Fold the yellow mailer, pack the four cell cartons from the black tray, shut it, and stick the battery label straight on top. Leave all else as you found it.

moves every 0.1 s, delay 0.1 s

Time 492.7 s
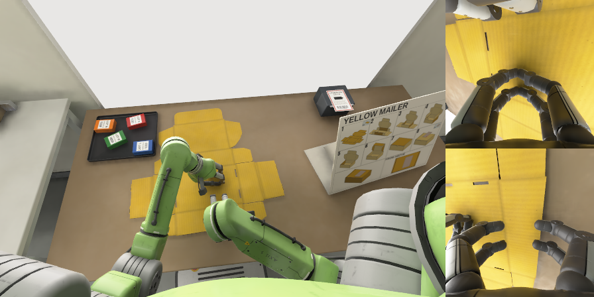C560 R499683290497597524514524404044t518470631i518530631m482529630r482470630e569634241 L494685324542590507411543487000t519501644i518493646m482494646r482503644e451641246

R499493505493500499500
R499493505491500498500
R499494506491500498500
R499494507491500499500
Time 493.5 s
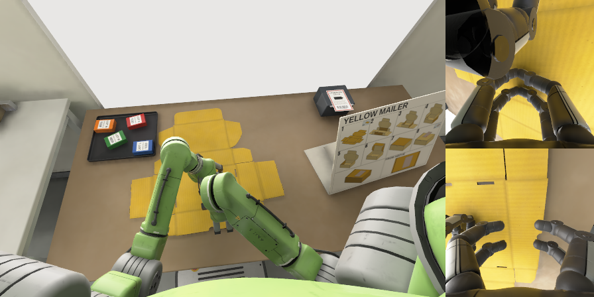C560 R498678293499600507514507401044t518470631i518530631m482530631r482470630e558633243 L494685324542590507411543487000t519501644i518493646m482494646r482503644e451641246

R501501497503500500500 L501505498
R502502495506500501500 L501498498
R503503493507500501500 L501492499
R502502492506500501500 L501487500
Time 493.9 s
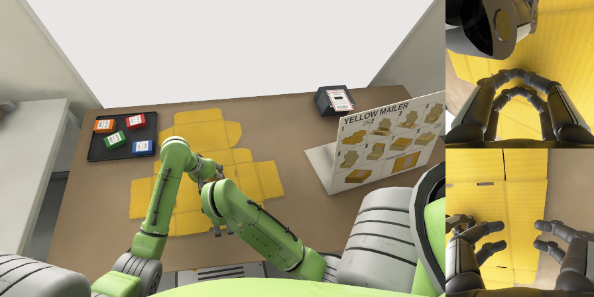C560 R498679291499599512514512402044t518470631i518530631m482530631r482470630e561633241 L494684323542591506410542487000t519502644i518493646m482495646r482504645e451641245

R501503491506500501500 L499490500500500504500t499481488i500534477m500533477r500469479
R501503491507500501500 L496495500499500508500t499494497i500516492m500514492r500487493
R501503492507500501500 L495498501498500509500t500511502i500494500m500493500r500508501
R502503493506500502500 L495499502498500510500t500506501i500497500m500496500r500505501
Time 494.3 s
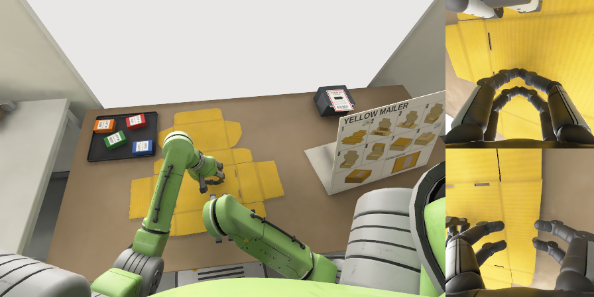C560 R499680288498598522514522403044t518470631i518530631m482530631r482470630e567633240 L493681323535593506408536486000t518504645i518494646m482494646r482505646e452640247

R502504493506500501500 L496500502499500510500t500509501i500492501m500491501r500509501
R501504492506500501500 L495500502499500510500t500503501i500496501m500496501r500504501
R500506495506500501500 L495500502498500510500t500507500i500492500m500492500r500508500
R500508498504500501500 L495499502498500510500t500502500i500497500m500497500r500503500
